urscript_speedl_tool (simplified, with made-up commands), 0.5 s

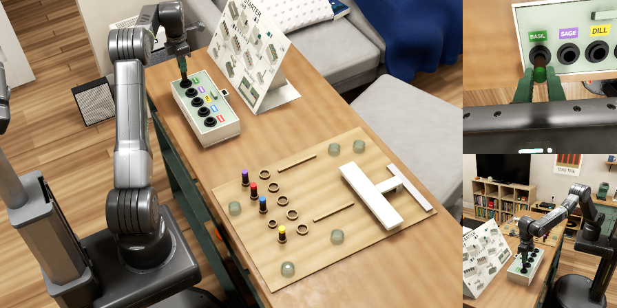R -280 1276 1544, 0 100 0, 42 0 -91, 18. Base. Camera 1432, -6 75 66, 100 8 0

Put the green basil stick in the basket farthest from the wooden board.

speedl(in_tool([-0.001, 0.000, 0.092, 0.00, 0.00, 0.00]), a=5)
rq_move(255)
set_base([0.000, 0.000, 0.000])
